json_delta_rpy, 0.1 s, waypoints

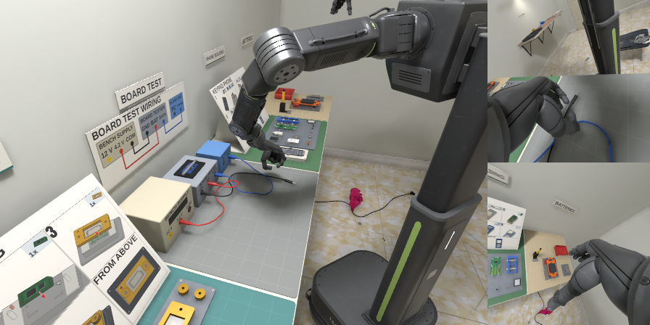R 560 -97 518, 0 0 -100, 100 0 0, 81, tips 13 -10 103, 18 89 104, 3 89 105, -11 90 102, -24 88 86. L 241 417 75, -20 1 -98, 2 100 1, 9, tips 14 -24 90, 15 -55 91, 5 -36 62, -8 -34 56, -18 -33 50. Base. Camera -430 884 596, 76 -39 -52, -47 -89 -1

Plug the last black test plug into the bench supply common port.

{"right": {"position": {"x": -0.1, "y": -0.5, "z": -0.2}, "rotation": {"roll": 0.0, "pitch": -0.1, "yaw": 0.0}}, "left": {"position": {"x": 1.2, "y": -33.9, "z": -13.2}, "rotation": {"roll": -0.4, "pitch": 0.2, "yaw": 19.9}, "grip": 0.13, "thumb": {"thumb_x": 0.1, "thumb_y": 1.2, "thumb_z": 0.5}, "index": {"index_x": -0.5, "index_y": -1.1, "index_z": 0.4}, "middle": {"middle_x": 0.0, "middle_y": -0.1, "middle_z": 0.5}, "ring": {"ring_x": 0.0, "ring_y": 0.0, "ring_z": 0.4}, "little": {"little_x": 0.0, "little_y": 0.0, "little_z": 0.4}}, "base": {"forward": -0.1, "left": 0.1, "turn_left": 0.0}}
